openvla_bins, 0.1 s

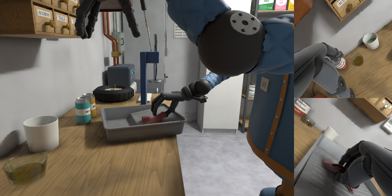R 56 72 923, -51 84 17, -86 -47 -22, 20, tips 17 33 124, 26 69 125, 6 70 125, -15 70 121. L -85 -153 493, 1 97 24, 100 1 -7, 96, tips 17 13 122, 29 -106 123, 6 -107 125, -18 -107 121. Camera 365, -1 -97 -24

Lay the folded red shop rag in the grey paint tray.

133 127 128 128 128 128 76 128 129 128 128 128 128 128 128 128 128 128 128 128 128 128 128 128 128 255 128 128 128 128 128 128 128 128 128 128 128 128
